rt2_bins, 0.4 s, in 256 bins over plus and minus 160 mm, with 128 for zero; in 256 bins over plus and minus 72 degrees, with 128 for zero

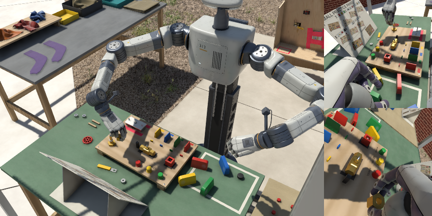R 609 -222 987, -1 0 -100, 12 99 0, 21, tips 15 29 124, 24 63 125, 6 66 125, -10 43 55, -22 42 50. L 470 301 1100, -38 -32 -87, -65 76 0, 14, tips 15 -26 125, 15 -67 126, 7 -43 74, -10 -40 66, -21 -39 59. Base. Camera 1294 532 2013, -61 -44 -65, -57 82 -3

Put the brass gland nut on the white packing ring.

0 124 82 120 128 127 130 240 128 128 128 128 128 128 128 128 128 128 128 128 128 128 128 128 128 128 128 128 128 219 128 128 128 128 128 128 128 128 128 128 128 128 128 128 128 128 128 128
